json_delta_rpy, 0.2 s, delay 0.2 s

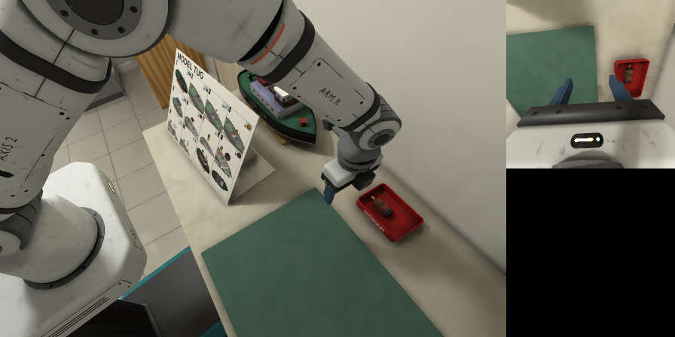R 604 -250 149, 0 1 -100, 99 -13 0, 69. Base. Camera 307 -386 675, 28 50 -82, 79 -60 -10

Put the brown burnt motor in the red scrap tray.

{"done": true}
